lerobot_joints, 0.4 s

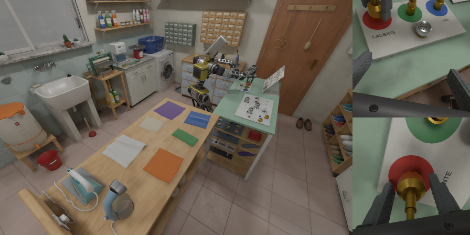R joints 71 28 -50 48 -124 100 136, 593 -311 898, 0 -1 -100, -82 57 0, 51. L joints 84 5 -92 56 -49 54 116, 519 -142 952, -11 -77 -63, -99 14 0, 110. Torso joints 390. Base. Camera -1332 -1322 1797, 44 64 -63, 83 -56 1
{"right_j1.pos": 71.0, "right_j2.pos": 27.8, "right_j3.pos": -49.9, "right_j4.pos": 47.7, "right_j5.pos": -123.9, "right_j6.pos": 100.0, "right_j7.pos": 135.7, "right_grip.pos": 46, "left_j1.pos": 83.8, "left_j2.pos": 5.0, "left_j3.pos": -91.6, "left_j4.pos": 55.7, "left_j5.pos": -49.3, "left_j6.pos": 54.4, "left_j7.pos": 115.8, "left_grip.pos": 100, "t1.pos": 390.0, "forward.pos": 0.0, "left.pos": 0.0, "turn_left.pos": 0.0}

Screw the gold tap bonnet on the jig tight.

{"right_j1.pos": 72.9, "right_j2.pos": 29.2, "right_j3.pos": -55.3, "right_j4.pos": 48.0, "right_j5.pos": -119.1, "right_j6.pos": 98.3, "right_j7.pos": 89.7, "right_grip.pos": 46, "left_j1.pos": 83.8, "left_j2.pos": 5.0, "left_j3.pos": -91.6, "left_j4.pos": 55.7, "left_j5.pos": -49.3, "left_j6.pos": 54.4, "left_j7.pos": 115.8, "left_grip.pos": 100, "t1.pos": 390.0, "forward.pos": 0.0, "left.pos": 0.0, "turn_left.pos": 0.0}
